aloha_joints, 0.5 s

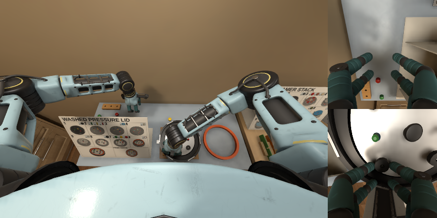R joints 79 16 -128 120 61 -59 -146, 222 -42 90, -8 2 -100, -17 -99 0, 24, tips 18 -20 131, 19 20 131, -19 18 131, -19 -18 131. L joints 81 42 -107 98 79 -69 58, 460 171 156, 0 0 -100, -100 3 0, 34, tips 18 25 131, 19 -25 131, -19 -25 131, -19 25 131. Torso joints 908. Base. Head 0 60. Camera 121 1 731, 49 0 -87, 0 -100 0
[1.412, 0.725, -1.862, 1.709, 1.383, -1.201, 1.009, 0.31, 0.018, 0.025, 0.131, 0.019, -0.025, 0.131, -0.019, -0.025, 0.131, -0.019, 0.025, 0.131, 1.377, 0.281, -2.241, 2.097, 1.058, -1.034, -2.542, 0.21, 0.018, -0.020, 0.131, 0.019, 0.020, 0.131, -0.019, 0.018, 0.131, -0.019, -0.018, 0.131, 0.908, 0.000, 0.000, 0.000, -0.001, 1.052]

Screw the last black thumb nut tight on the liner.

[1.412, 0.725, -1.861, 1.709, 1.383, -1.200, 1.008, 0.30, 0.018, 0.026, 0.131, 0.019, -0.025, 0.131, -0.019, -0.024, 0.131, -0.019, 0.025, 0.131, 1.188, 0.396, -2.074, 2.087, 0.913, -1.155, -1.652, 0.03, 0.019, 0.003, 0.120, 0.019, -0.015, 0.112, -0.019, -0.014, 0.115, -0.019, 0.014, 0.115, 0.908, 0.000, 0.000, 0.000, 0.000, 1.052]
